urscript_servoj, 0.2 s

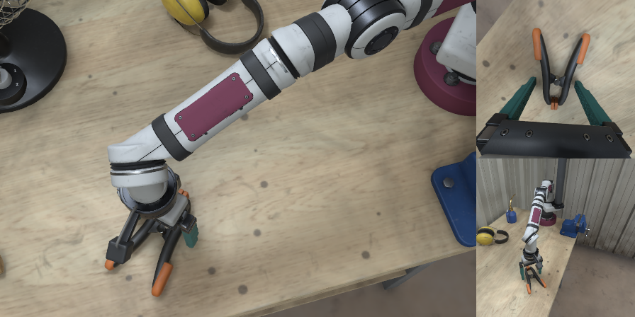R joints -59 75 38 -23 80 125, 293 486 20, 0 0 -100, 100 2 0, 80. Camera 91 634 812, 19 -34 -92, -87 -49 1
servoj([-1.0278, 1.3006, 0.6578, -0.3985, 1.4028, 2.1805])
rq_move(0)

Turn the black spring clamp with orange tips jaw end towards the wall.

servoj([-1.0288, 1.3057, 0.6582, -0.3949, 1.3933, 2.1849])
